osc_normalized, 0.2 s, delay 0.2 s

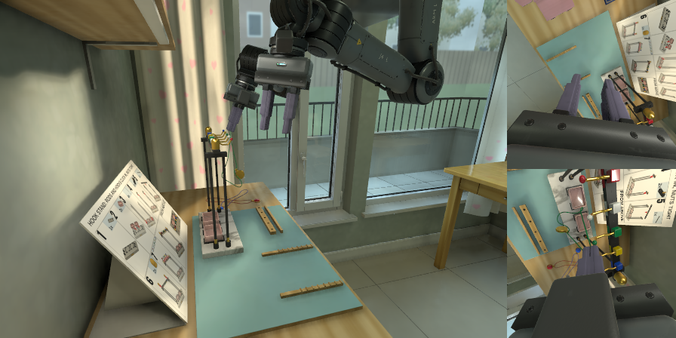R 381 -29 361, 37 0 -93, 93 0 37, 0. L 342 285 404, 16 0 -99, 81 -57 13, 34. Base. Camera 503 761 472, -22 -93 -30, -97 24 -2

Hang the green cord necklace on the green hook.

[0.065, 0.002, 0.002, -0.001, 0.056, 0.003, 1.00, 0.000, 0.000, 0.000, 0.000, 0.000, 0.000, 0.28, 0.000, 0.000, 0.000]
